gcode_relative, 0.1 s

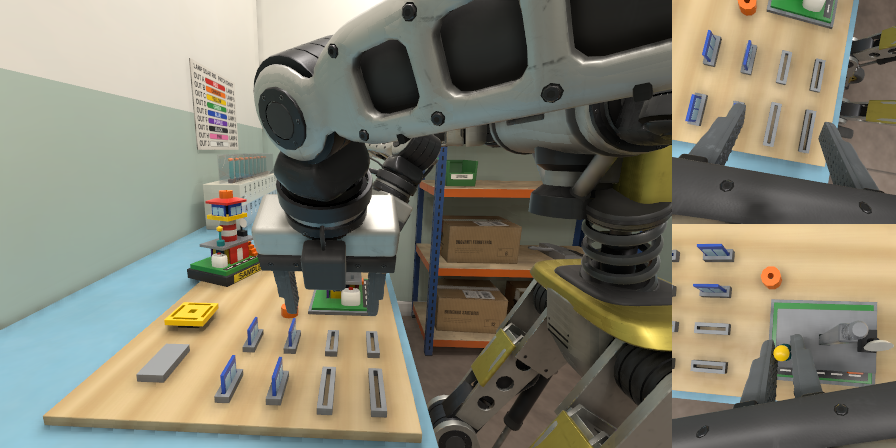R 366 21 98, 48 14 -87, 29 -96 0, 14. L 379 230 123, 1 -50 -87, -100 -3 0, 72. Base. Camera 349 543 274, 8 -97 -22, -100 -8 0

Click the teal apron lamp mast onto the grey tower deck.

T1 G91 G1 X0.1 Y0.1 Z-1.2 A0.0 B0.0 C0.0 S0.0
